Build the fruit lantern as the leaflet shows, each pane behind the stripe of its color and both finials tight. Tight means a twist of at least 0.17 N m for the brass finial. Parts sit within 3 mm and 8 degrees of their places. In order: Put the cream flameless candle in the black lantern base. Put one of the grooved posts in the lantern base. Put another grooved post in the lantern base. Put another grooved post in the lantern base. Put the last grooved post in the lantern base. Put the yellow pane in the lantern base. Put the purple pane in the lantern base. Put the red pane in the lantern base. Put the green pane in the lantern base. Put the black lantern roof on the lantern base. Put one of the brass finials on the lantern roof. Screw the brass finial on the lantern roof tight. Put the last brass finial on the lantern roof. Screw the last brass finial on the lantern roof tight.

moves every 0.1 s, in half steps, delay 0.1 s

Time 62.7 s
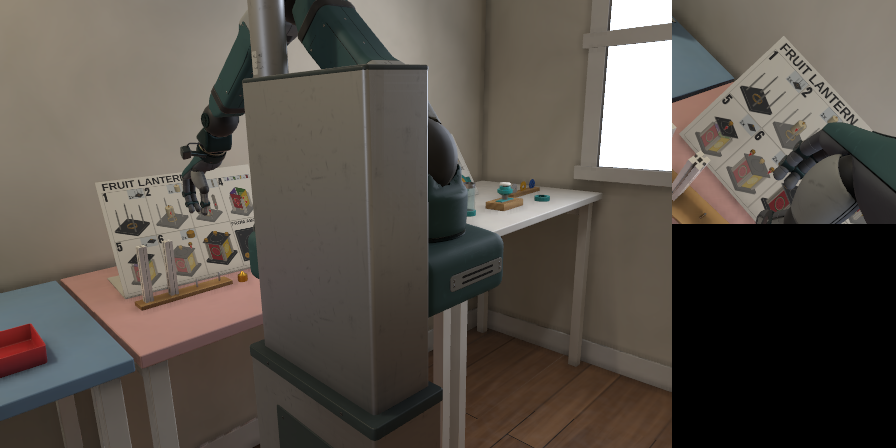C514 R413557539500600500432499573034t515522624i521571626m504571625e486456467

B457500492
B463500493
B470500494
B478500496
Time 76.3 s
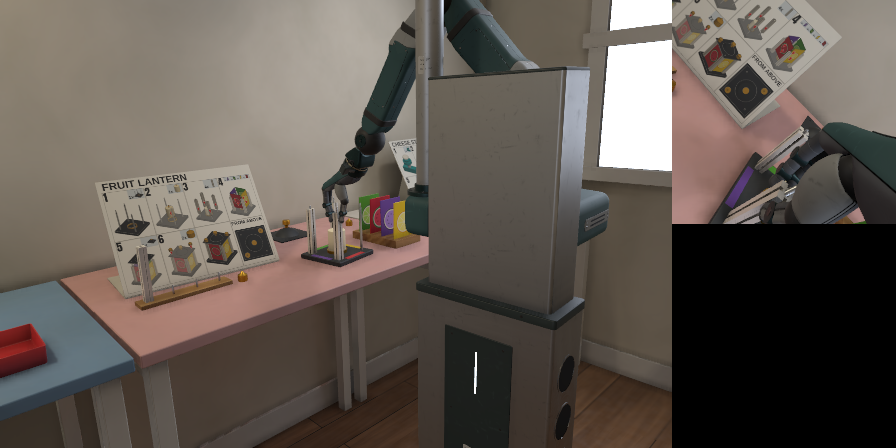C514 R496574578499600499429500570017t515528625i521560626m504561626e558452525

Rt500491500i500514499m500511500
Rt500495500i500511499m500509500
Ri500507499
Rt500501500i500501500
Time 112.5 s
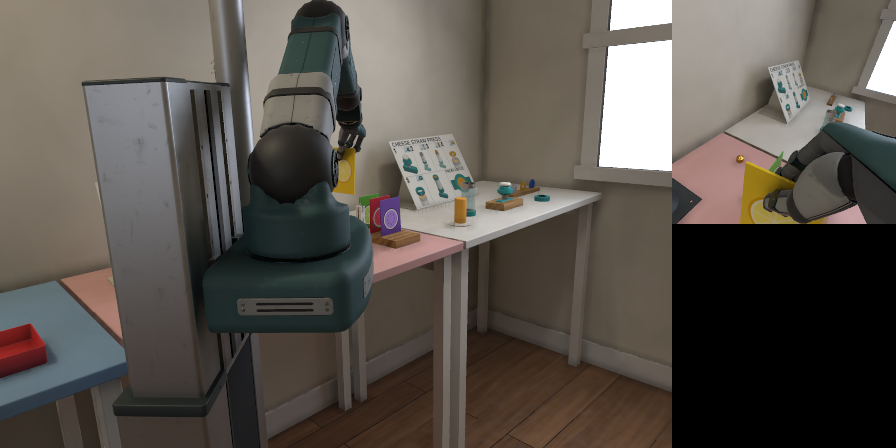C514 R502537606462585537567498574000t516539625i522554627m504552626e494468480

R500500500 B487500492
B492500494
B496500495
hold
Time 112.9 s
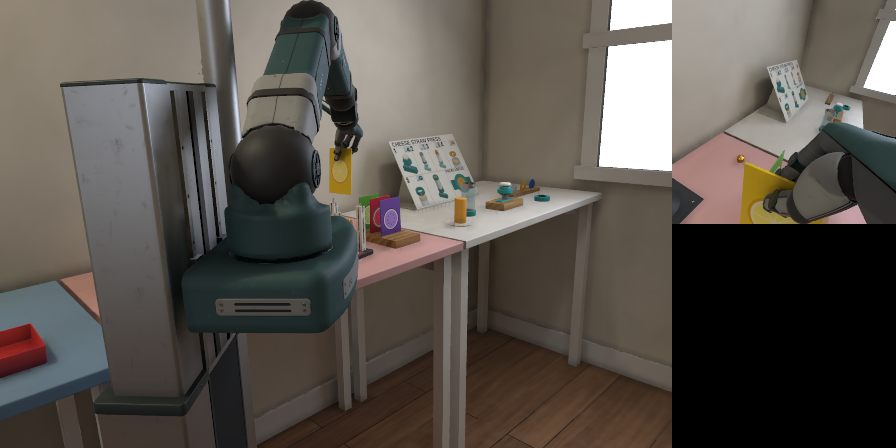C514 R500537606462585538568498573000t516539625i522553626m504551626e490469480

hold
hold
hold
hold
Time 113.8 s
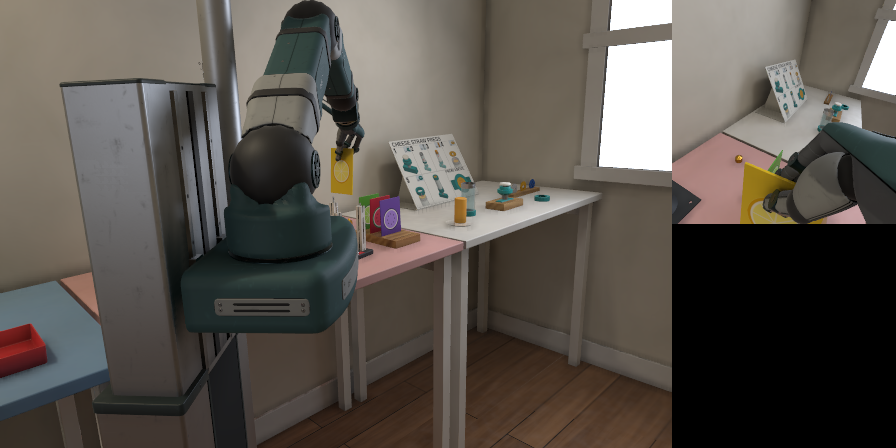C514 R501537606463585538569498572000t516539625i522553626m504551626e490469480

R579498475500512500500
R593498467500514500500
R600500462502516499500
R600500459502516499500
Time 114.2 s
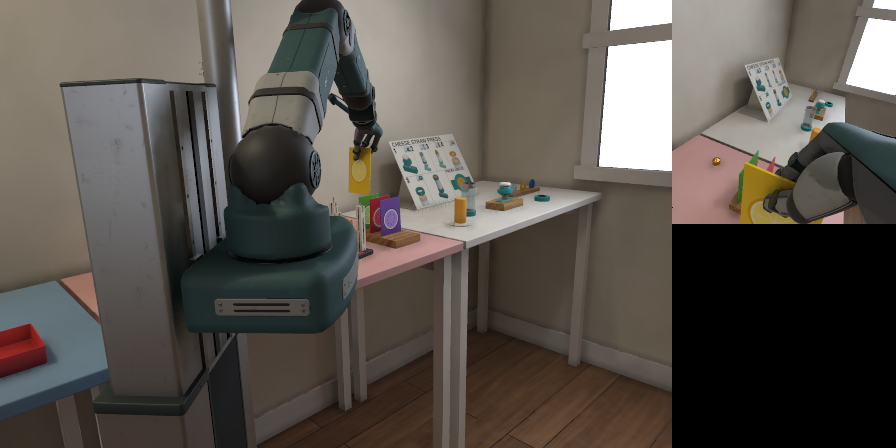C514 R516536601466585541575498567000t516539625i522553626m504551626e495466477

R600500457499516498500
R599500456499516498500
R597500452499516498500
R595500449500516500500
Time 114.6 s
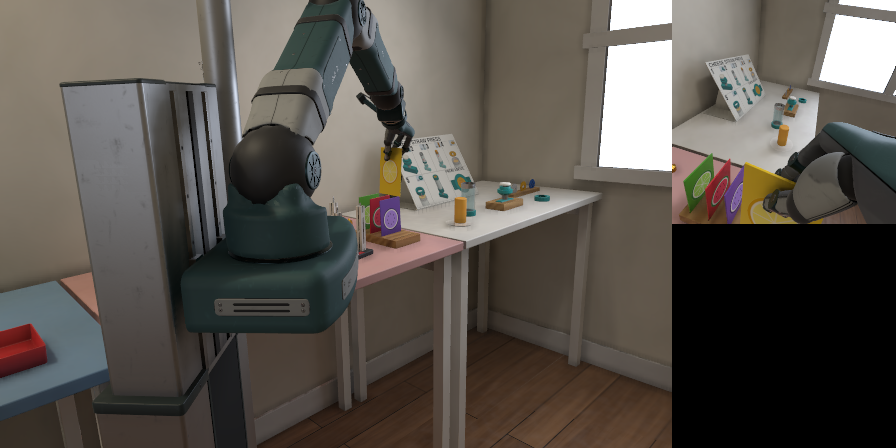C514 R537537592471585545582497558000t516539625i522553626m504551626e502464472

R594500447502516499500
R593500445501516497500
R591500441499516498500
R588500439500516500500
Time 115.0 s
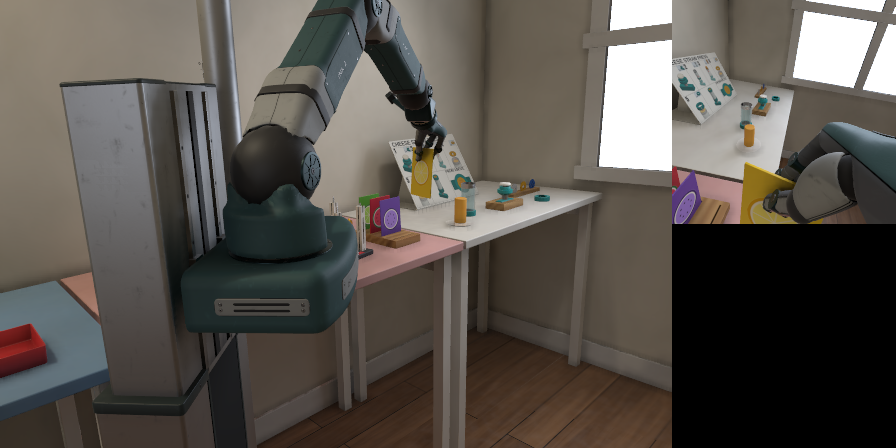C514 R557537582477584549588496548000t516539625i522553626m504551626e508461467

R586498435500516500500
R587498433499516498500
R583498430499516498500
R579500427500516500500
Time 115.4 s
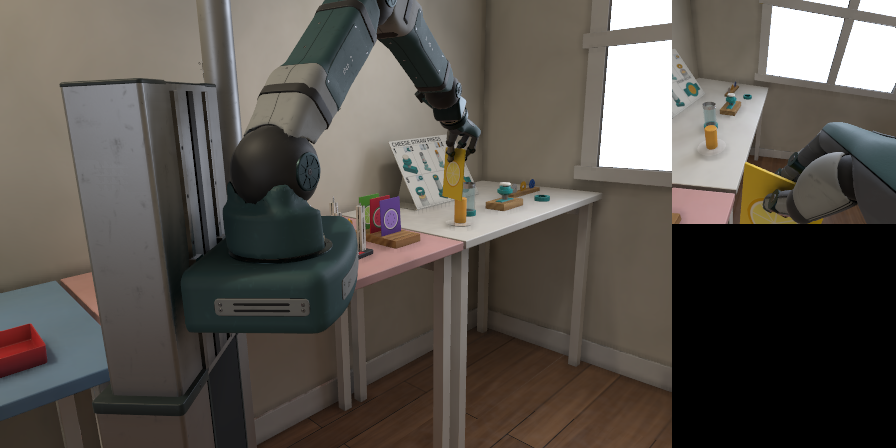C514 R577536567484584551593496536000t516539625i522553626m504551626e515459460

R579498425502516499500
R577498422501516497500
R575498418499516498500
R572500418500518500500
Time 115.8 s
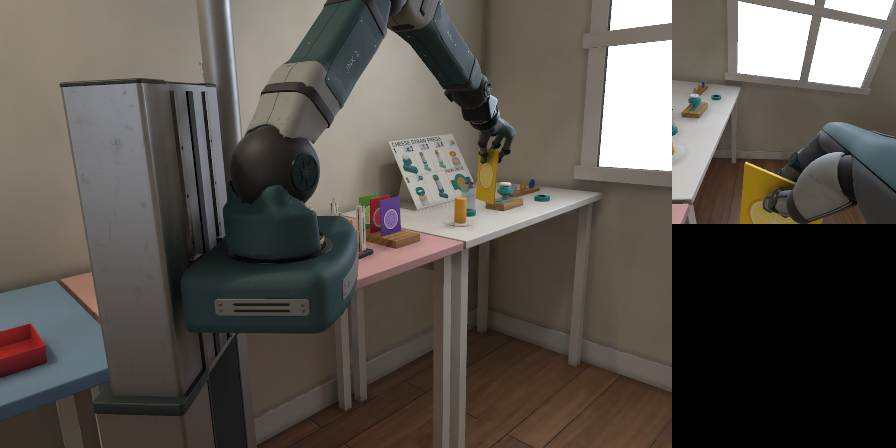C514 R592536553491584553597495525000t516539625i522553626m504551626e518457455

R569498415500518500500
R565498412499516498500
R562500411499516498500
R560502408500518500500
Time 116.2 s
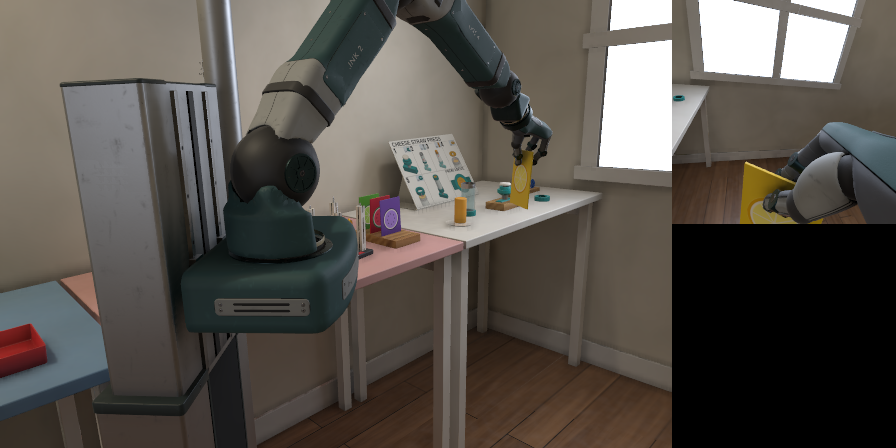C514 R608536533498584554599494512000t516539625i522553626m504551626e522454447

R558500407500518500500i499494498m500497498
R555498406499516498500
R551498404499516498500
R547500404499518498500
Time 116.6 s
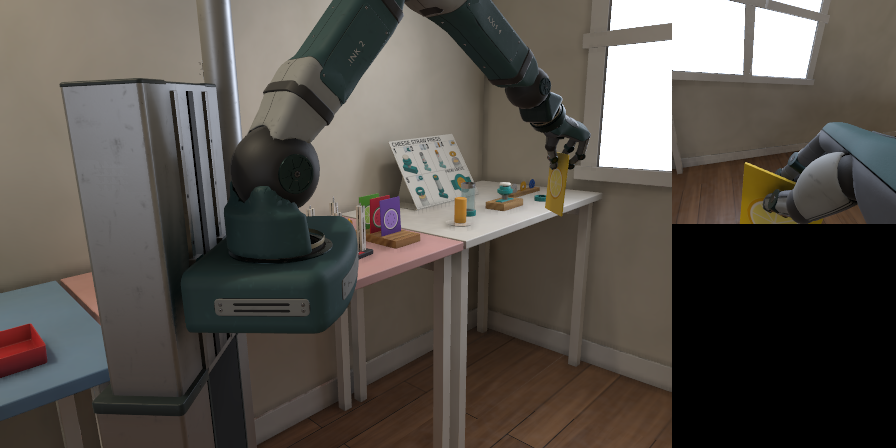C514 R620536514506584554600494499000t516539625i521553626m504552626e524452440

R545500400499518498500
R541500397499518498500
R538500395499518498500
R533500395500518500500
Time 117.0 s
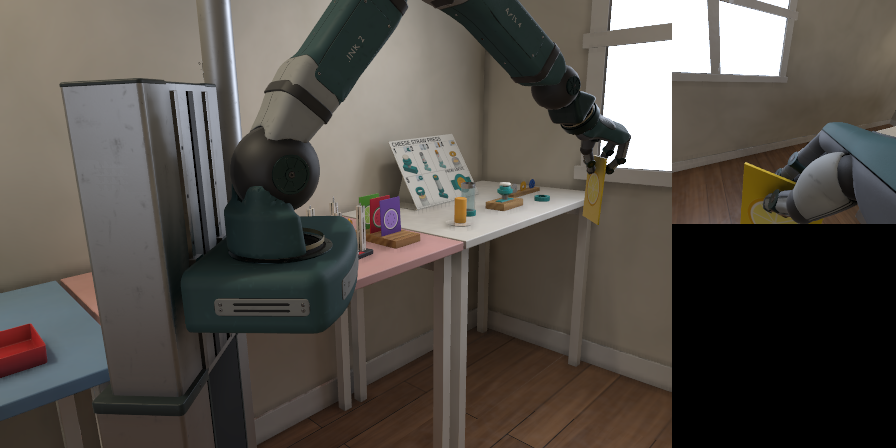C514 R628536496512584553599493488000t516539625i521553626m504552626e525451435

R531500394500518500500
R528500393499518498500
R525500392499518498500
R520500391499518498500
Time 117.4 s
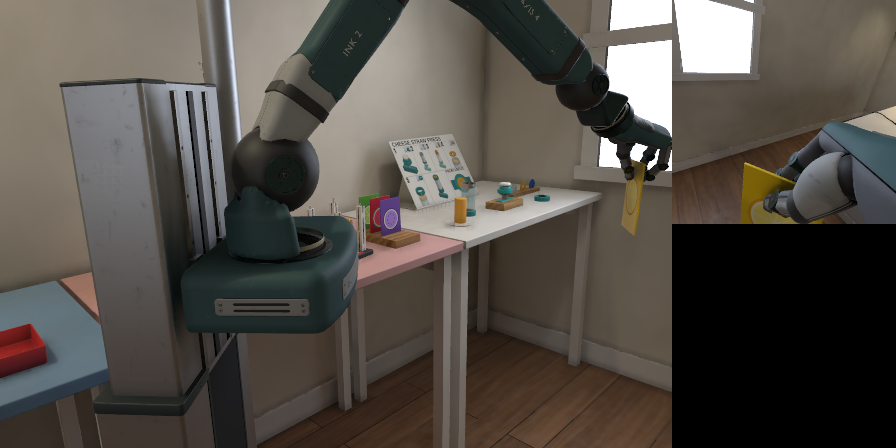C514 R635536471521584550596492473000t516539625i521553626m504552626e526449426

R515500391500518500500
R511500391500518500500
R507498393499518498500
R504500390497518499500
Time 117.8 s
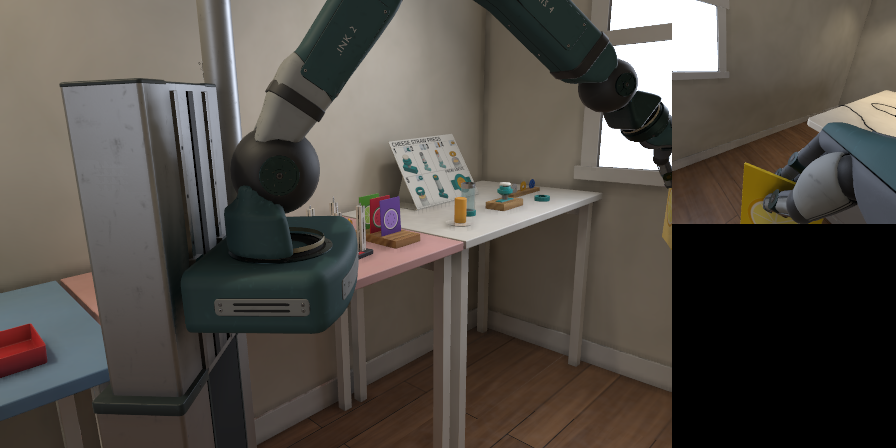C514 R638536452527584548592492462000t516539625i521553626m504552626e525448421

R501500389498518501500
R497502389500518500500
R493500391499520498500
R490500390499520498500
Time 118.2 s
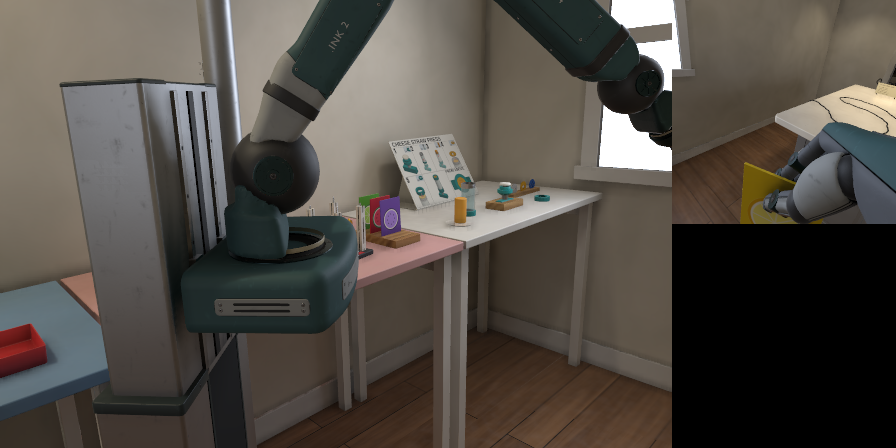C514 R639536426535584543585491448000t516539625i521553626m504552626e523446413

R486500390497518499500
R482500392497518499500
R479498394500520500500
R474500394500520500500
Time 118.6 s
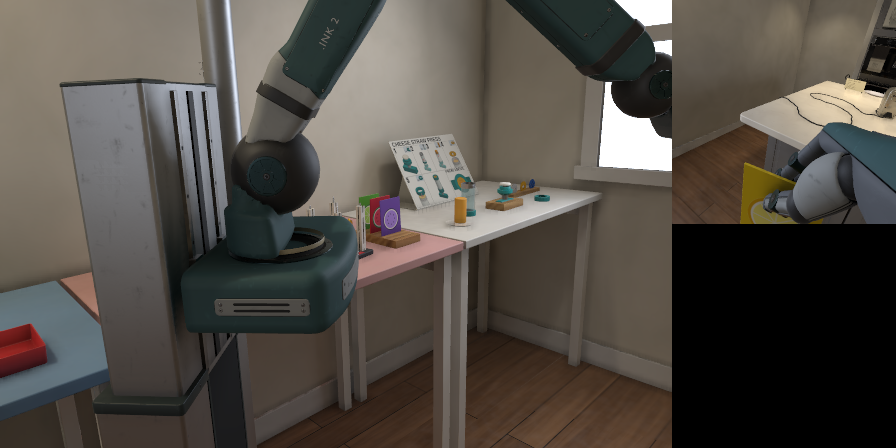C514 R636536404541584537577490437000t516539625i521553626m504552626e520444407

R470500394499520498500
R468498395497520499500
R462498396498520501500
R458498402498520501500
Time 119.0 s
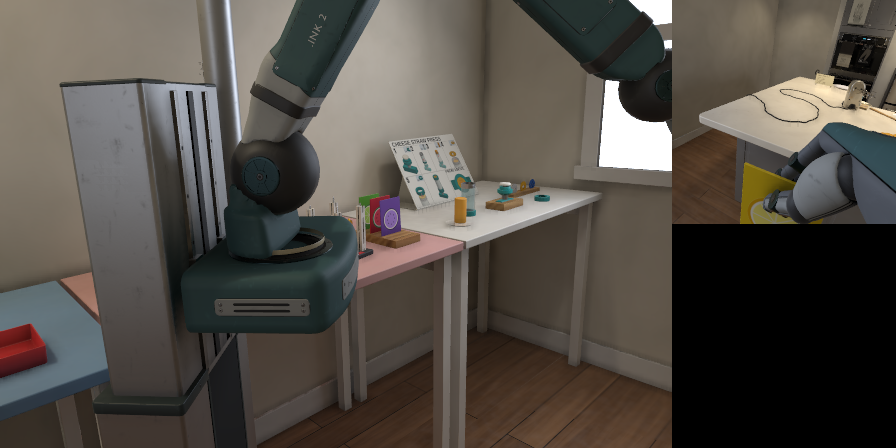C514 R630536382546583530567489427000t516539625i521553626m504552626e516443402

R463500420499516498500
R472500442499512498500
R483502468498506501500
hold
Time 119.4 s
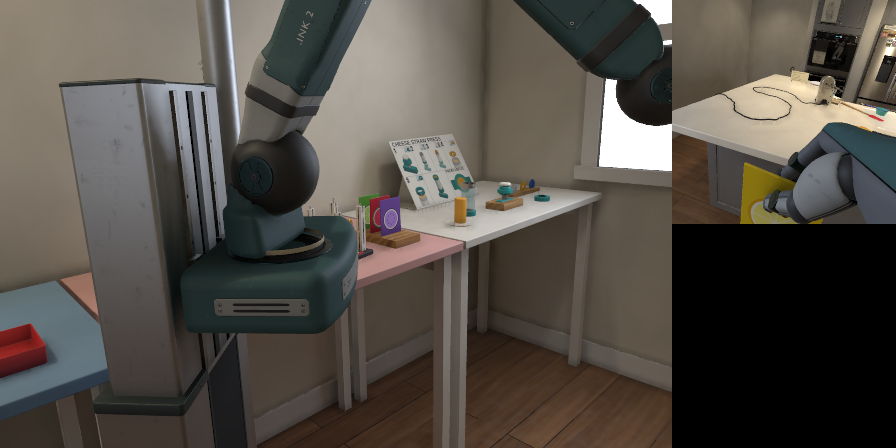C514 R623536368550583525560489421000t516539625i521553626m504552626e514442399

hold
hold
B500500499
B500500490
B500500473
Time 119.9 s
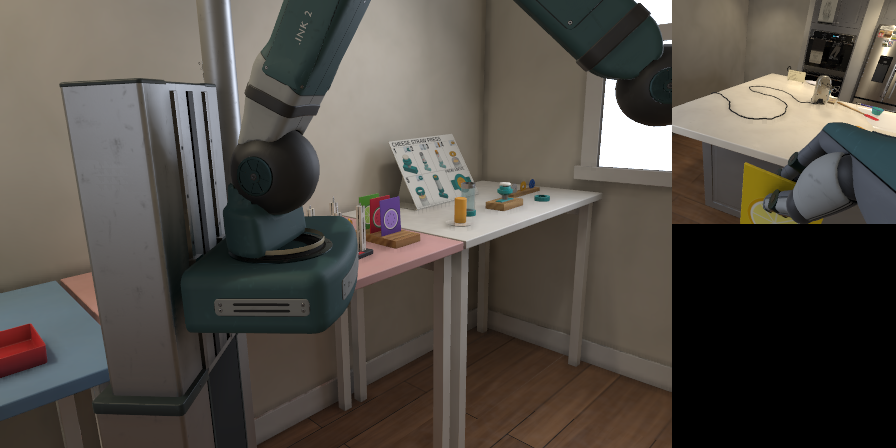C514 R622536367549583525559489420000t516539625i521553626m504552626e513442399

R499500498 B500500455
R498500496 B500500443
B500500438
R500498500 B500500442
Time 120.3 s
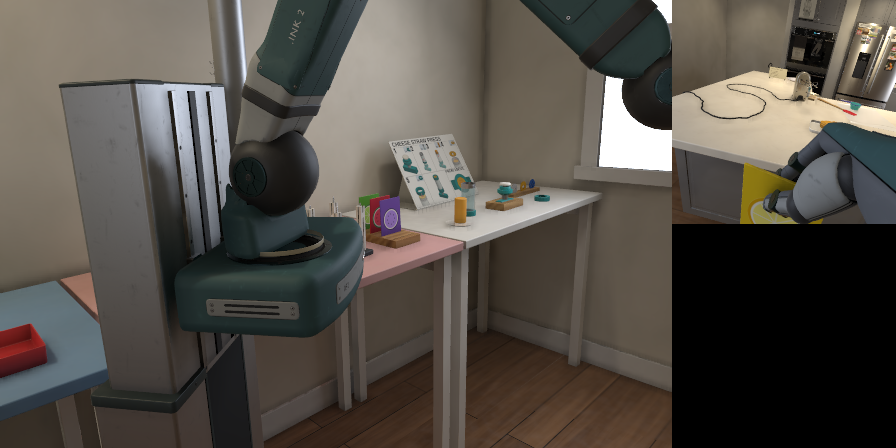C514 R616536348552584518549488414000t516539625i521553626m504552626e511442393

B500500453
B500500470
hold
R501500502 B501500503
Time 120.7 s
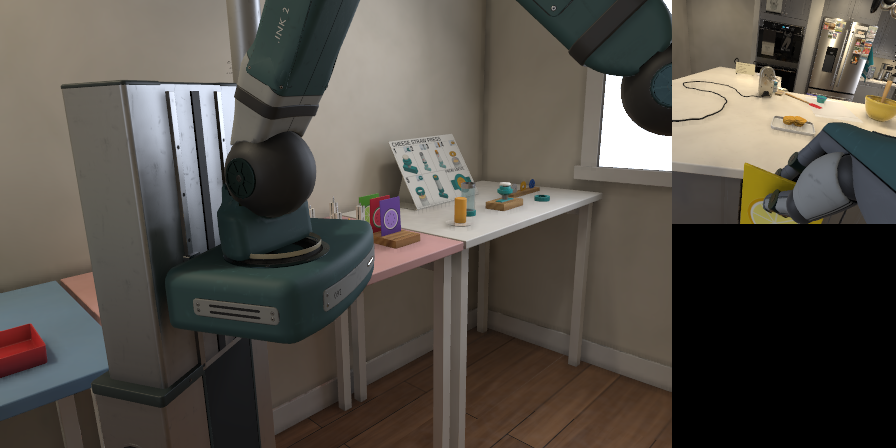C514 R605536328554584511537489408000t516539625i521553626m504552626e508442387

R501500502 B502500511
B502500516
B503500520
B505500525
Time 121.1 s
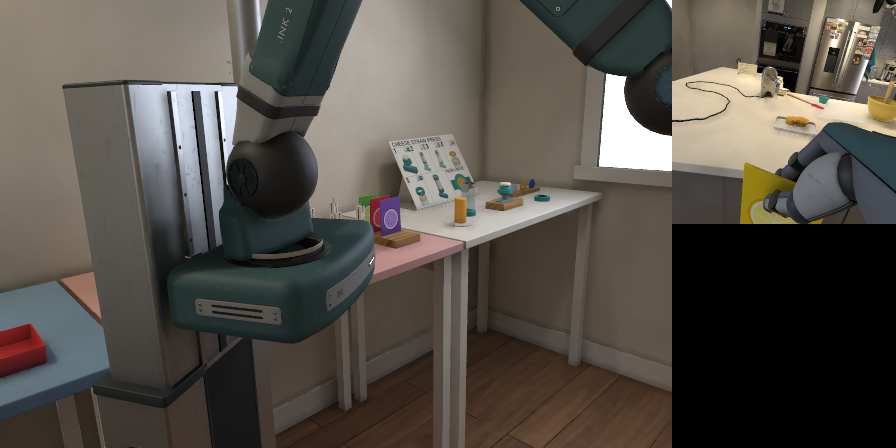C514 R608536331554584512539489409000t516539625i521553626m504552626e509442388

R501500502 B506500530
B506500536
B507500541
B508500545
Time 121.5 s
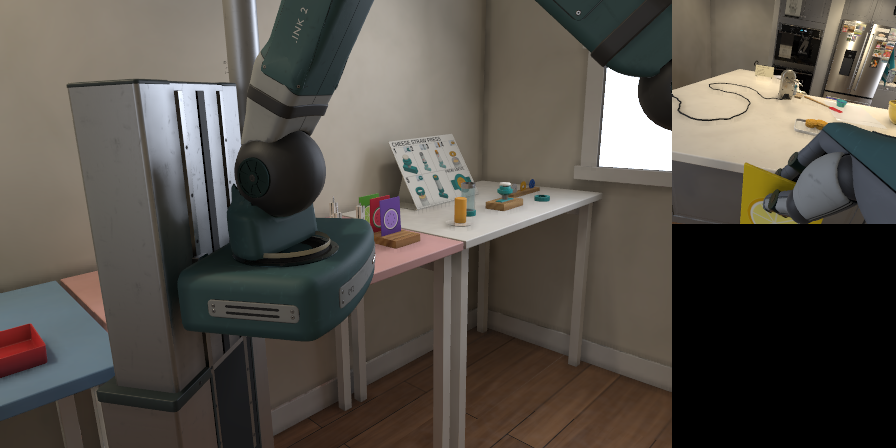C514 R617536343552583517547489412000t516539625i521553626m504552626e513442391

B509500549
R501500502 B509501554
B510501559
R501498502500500500500 B511501562
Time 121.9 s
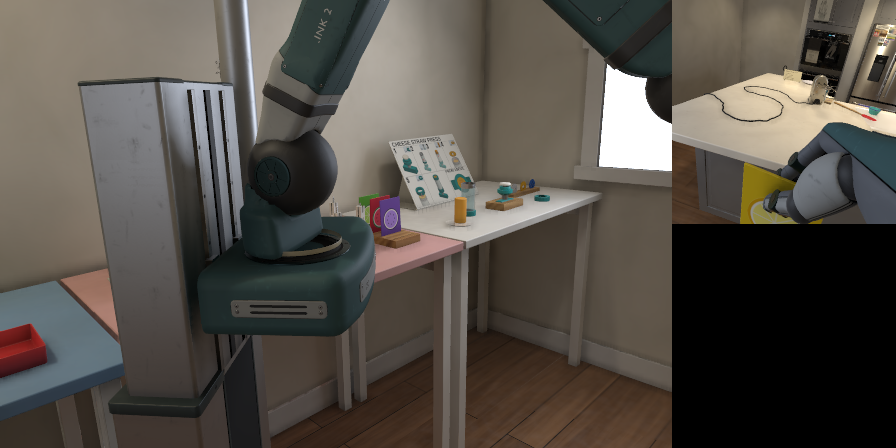C514 R629536365549583525559489420000t516539625i521553626m504552626e520442397

B512501565
B513501569
R498500501 B513501573
B513501576
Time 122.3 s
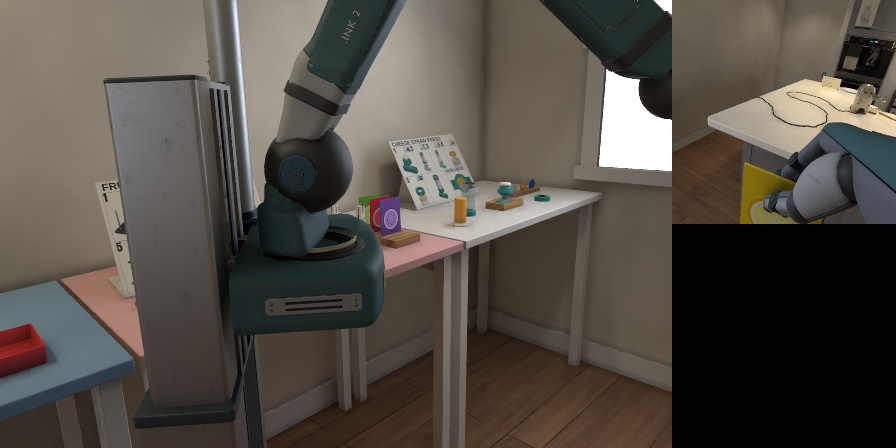C514 R640536396544583534573489433000t516539625i521553626m504552626e527442407

Rt499510497m501497499 B514501578
B514501581
R501500502 B514501583
B515501584
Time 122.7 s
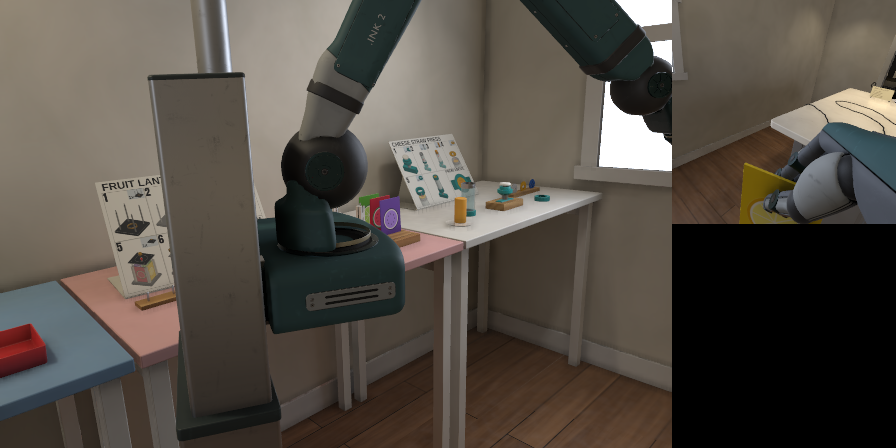C514 R645536436535583543587489452000t515539625i521552626m504552626e532442420

B516501585
B515501587
B515502588
B516502588
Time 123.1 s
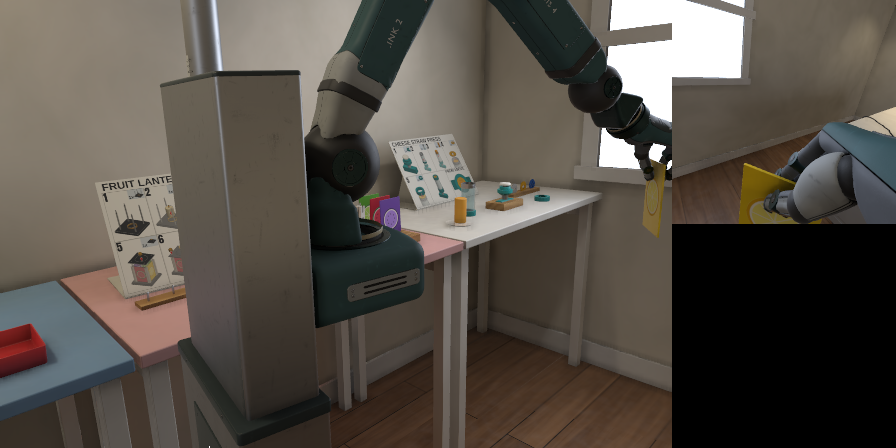C514 R638536485521583551597489479000t515539625i521552626m504552626e534442439

B516502587
B515502586
B515502586
B515502585
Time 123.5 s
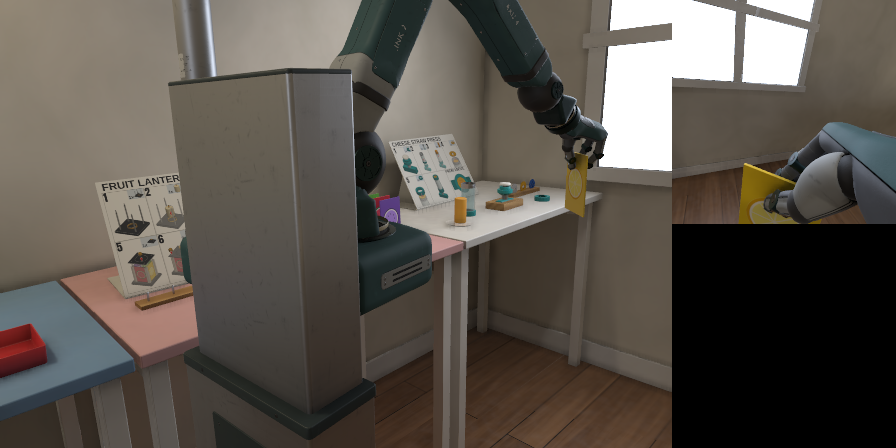C514 R620536526507583555599489505000t515539625i521552626m504552626e532442455

B515502583
B514502581
B514502579
Rt501510496i499494497 B514502578
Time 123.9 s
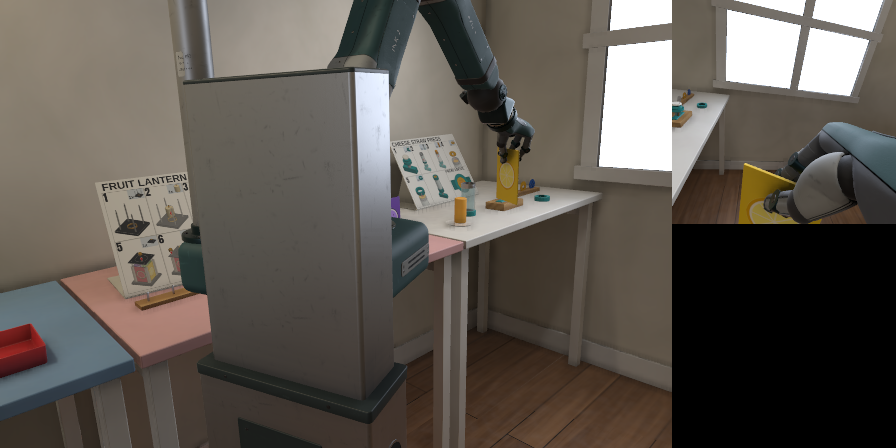C514 R593536559493583555595489529000t515539625i521552626m504552626e526442469

B513502575
B512502571
B512501568
B512501566
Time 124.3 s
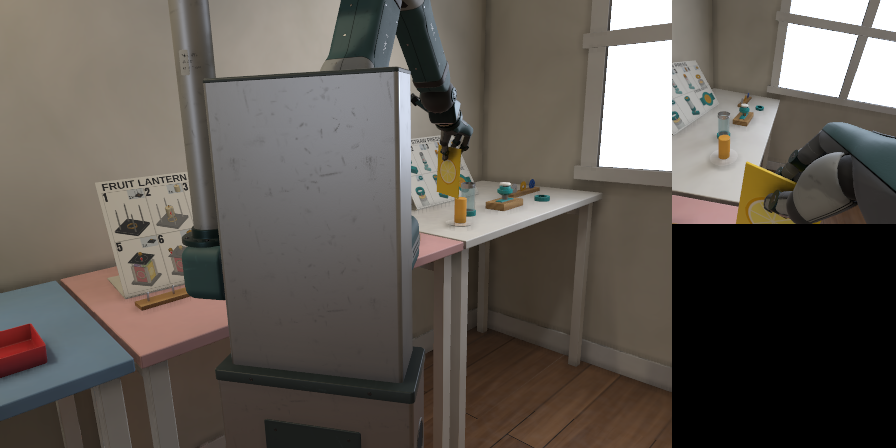C514 R567536581483583552587489547000t516539624i521553626m504552626e520442477

B511501562
R500500500 B510501558
B509501554
B508501550
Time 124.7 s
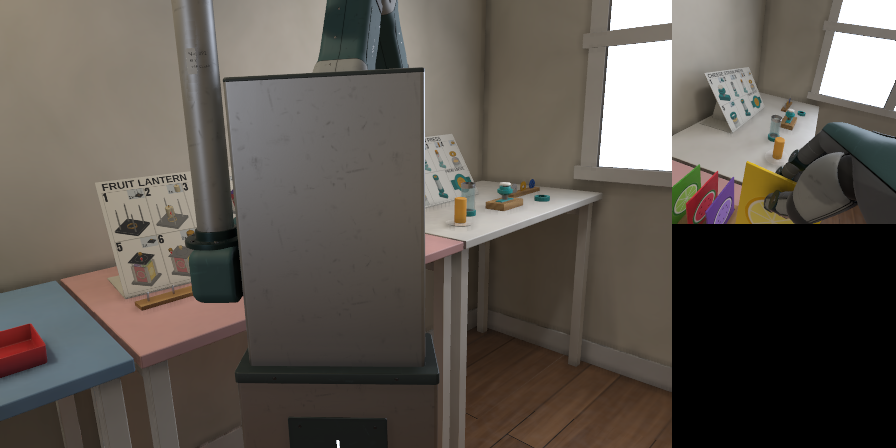C514 R539536596473583548577489563000t516539624i521553626m504552626e511442485

R500500500 B507501545
B506501540
B506501535
B505501530
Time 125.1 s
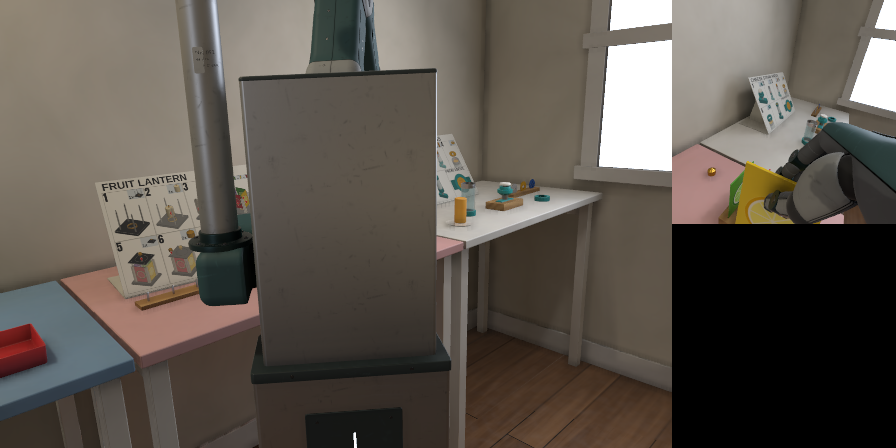C514 R514536603466583544567489573000t516539624i521553626m504552626e503442491

R500500500 B504501525
B503501520
R502498499 B502501515
R503500501 B501501509
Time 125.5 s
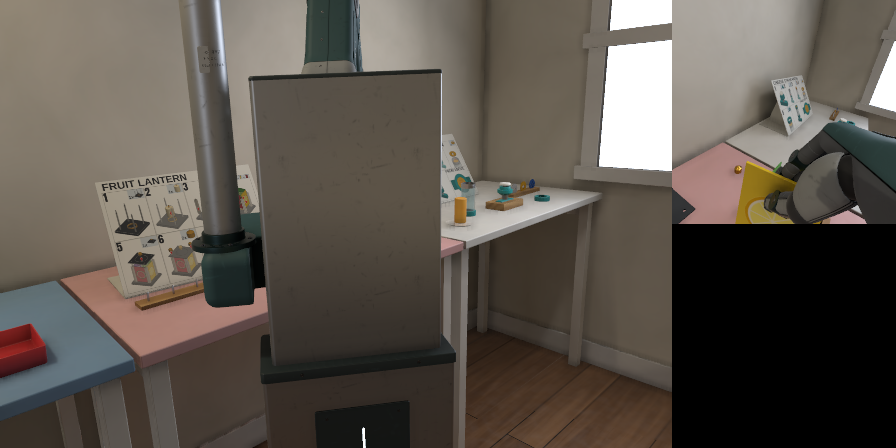C514 R504536606464583541562489578000t516539624i521553626m504552626e501442492

hold
hold
R504500500 B500500500
R527500500500504500500
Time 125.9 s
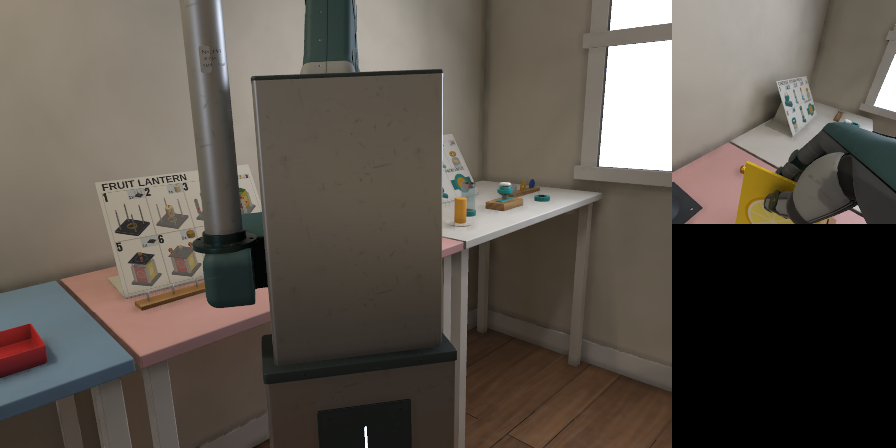C514 R502536606463584541561489578000t516539624i521553626m504552626e500442492

R552500500500510500500
R580500499500514500500t501509497i500494498m500496497
R598500494499518498500
R606500492499520498500
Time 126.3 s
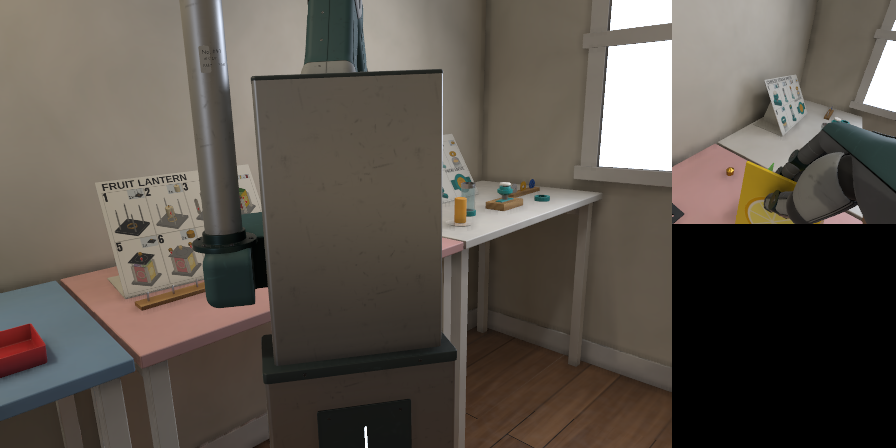C514 R514536606467584544567488573000t516539624i521553626m504552626e504443493

R607498489499520498500
R607498485499520498500
R606500479499520498500
R606500474499520498500
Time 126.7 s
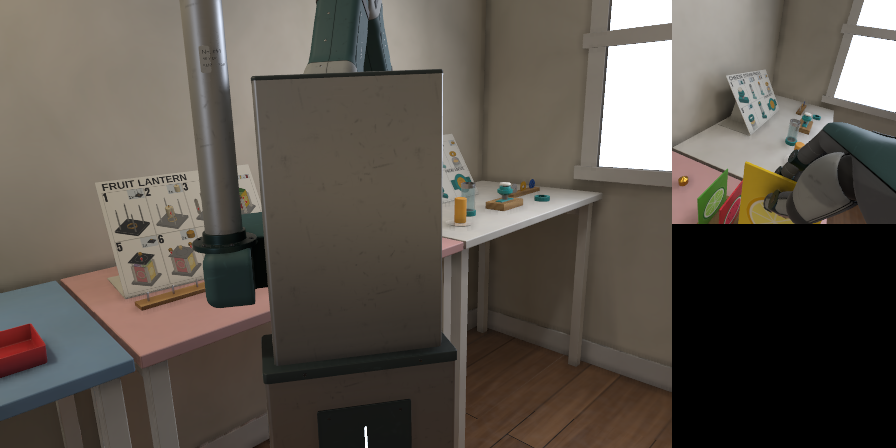C514 R534536604473584547576489564000t516539624i522553626m504552625e508443493

R606500470499520498500
R604502466499520498500
R602502463499520498500
R601500461499518498500
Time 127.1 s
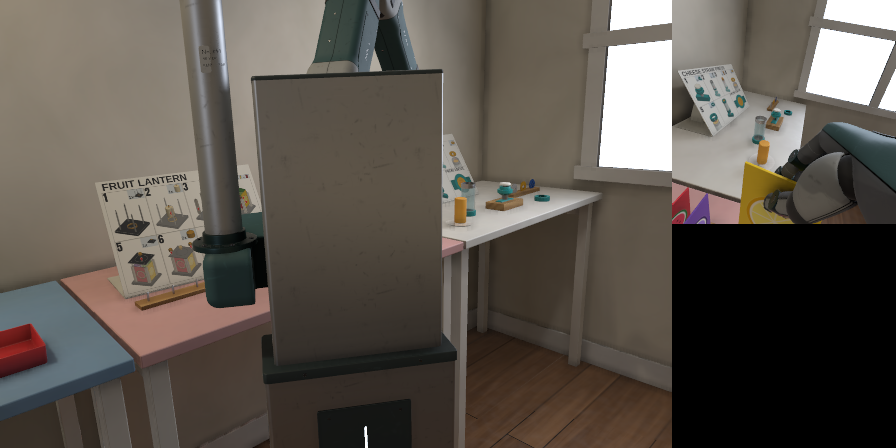C514 R556536599480584550584489553000t516539624i522553626m504552625e514444492

R600500457499518498500
R599498453500520500500
R599498451500520500500
R597498448497518499500
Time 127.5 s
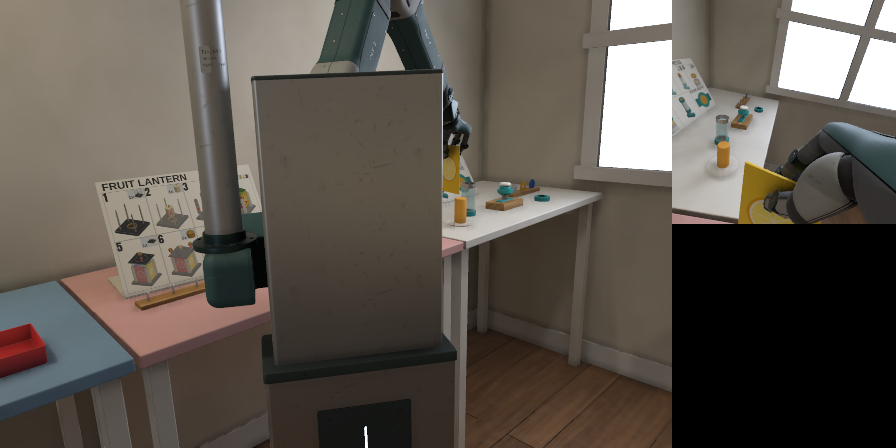C514 R576536590487585552590489541000t516539624i522553626m504552625e519444490

R594500442497518499500
R590498440499518498500
R587500437499518498500
R584500432500518500500
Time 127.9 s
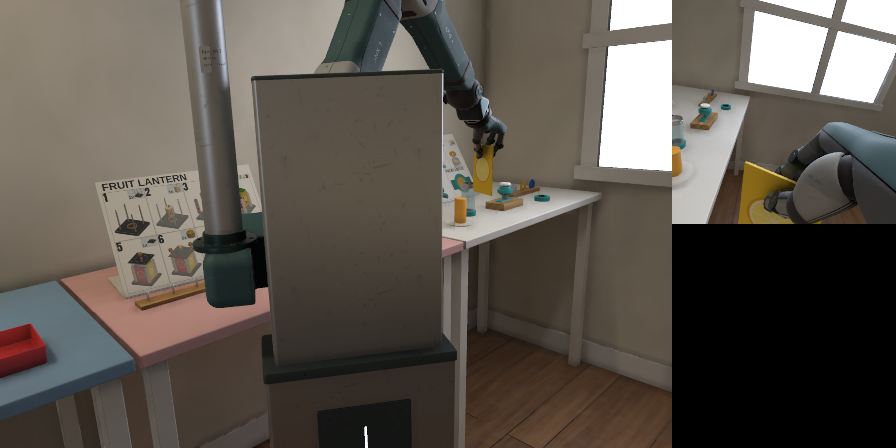C514 R596536579494585552595489529000t516539624i522553626m504552625e525445488

R582500428500520500500
R581498426499518498500
R580500425497518499500
R578500424498518501500
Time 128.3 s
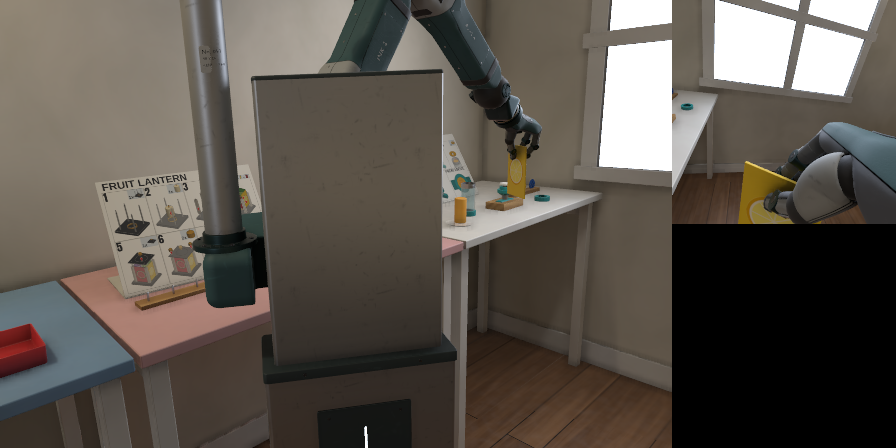C514 R613536565502585552598489515000t516539624i522553626m504552625e530446484

R574500421500518500500
R569500417499518498500
R566500414499518498500
R564500411498518501500
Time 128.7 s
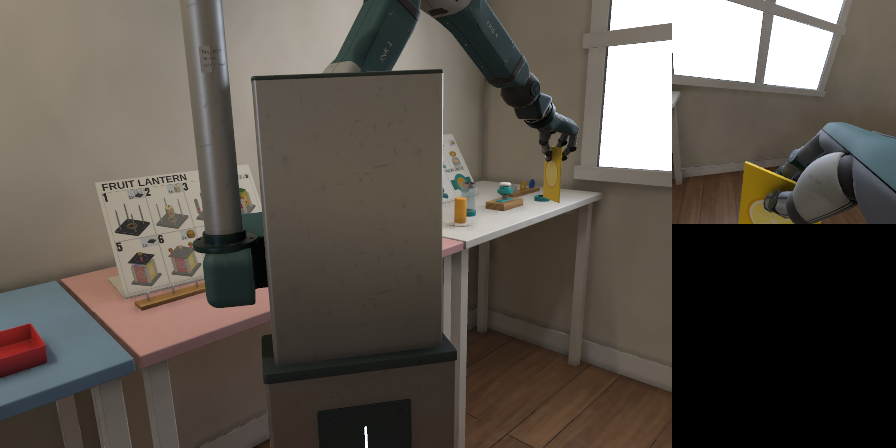C514 R629536549509586551599489502000t516539624i522553626m504552625e534447480

R561500410498518501500
R558500407499518498500
R555500406499518498500
R551500404498518501500
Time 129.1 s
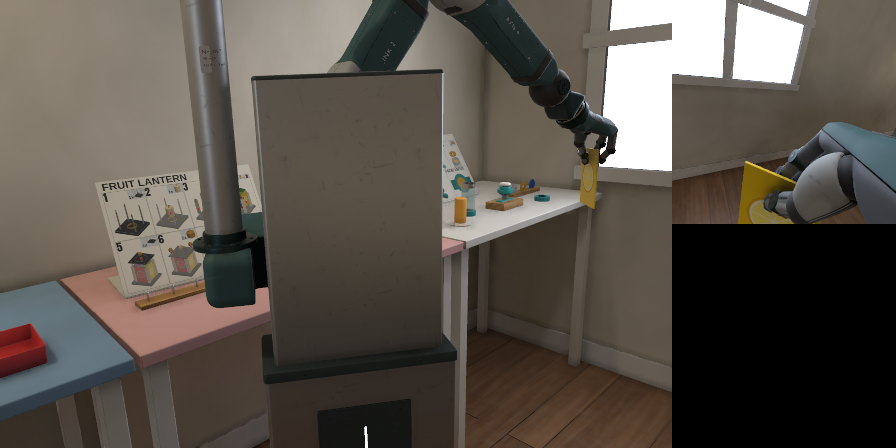C514 R642536531515586549599489489000t516539624i522553626m504552625e538447475

R548500401498518501500
R545498400499518498500
R541498400499518498500
R538498399498518501500
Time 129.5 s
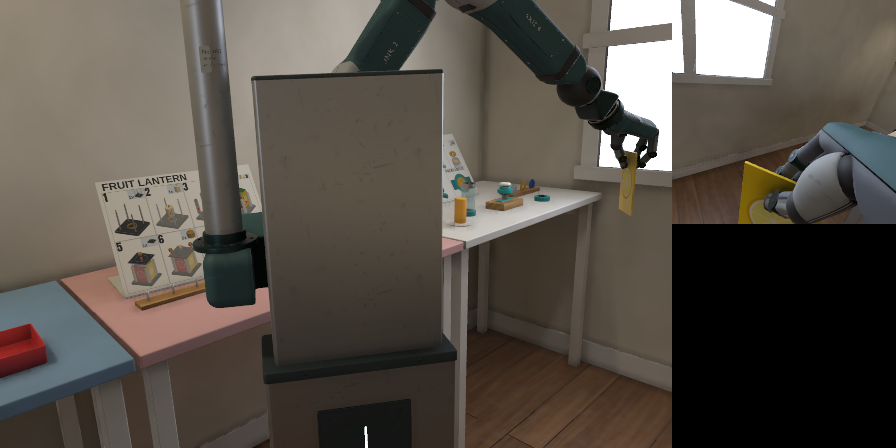C514 R652536510521586546596489476000t516539624i522553626m504552625e542448469

R535500398498518501500
R532500396498518501500
R527498396499518498500
R522498394499518498500
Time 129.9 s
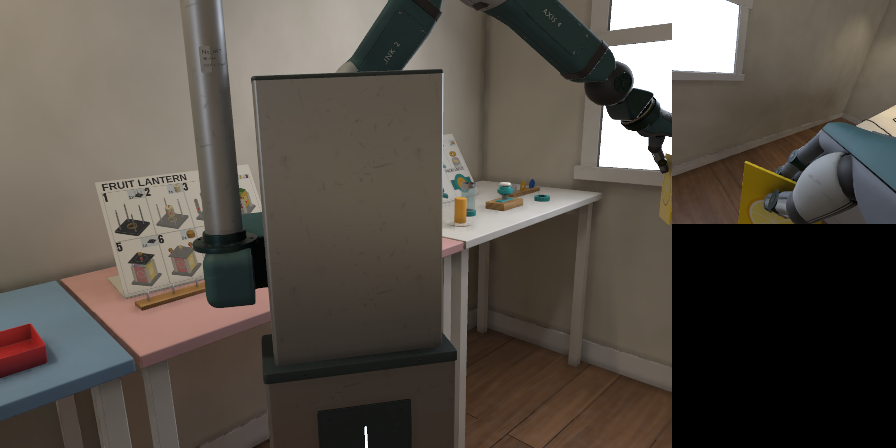C514 R660536489526587542593489464000t516539624i522553626m504552625e544449463

R519498393498518501500
R516498392498516501500
R515500393498516501500
R510500393498518501500
